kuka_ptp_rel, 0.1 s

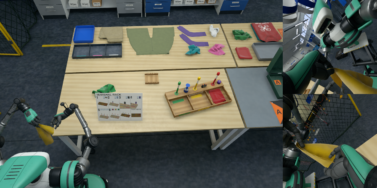R joints 65 14 -41 66 116 -101 28, 437 26 276, -94 31 -14, 34 87 -37, 22, tips 15 21 124, 15 73 125, 6 44 75, -10 40 66, -21 39 59. L joints 95 35 -64 77 151 -109 -83, 404 89 383, -26 -37 -89, 78 46 -42, 0, tips 16 -38 124, 17 -50 125, 7 -45 63, -10 -43 56, -22 -42 51. Torso joints 259. Base. Camera -204 -635 1725, 53 -3 -84, -5 -100 0

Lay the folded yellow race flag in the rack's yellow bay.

R: PTP_REL {A1 -0.79, A2 0.35, A3 0.03, A4 1.64, A5 -0.05, A6 0.59, A7 0.64}
